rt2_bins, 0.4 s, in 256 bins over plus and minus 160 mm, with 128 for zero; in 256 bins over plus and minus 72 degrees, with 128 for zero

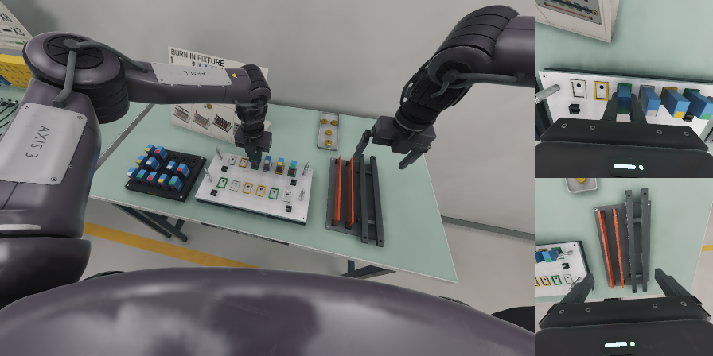R 463 -275 201, 0 0 -100, -17 -99 0, 110. L 547 77 71, -1 0 -100, -17 -99 0, 19. Base. Camera 126 3 604, 54 4 -84, 7 -100 0

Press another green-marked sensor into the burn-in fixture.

0 128 128 128 128 128 128 0 128 128 128 128 128 128 181 128 128 128
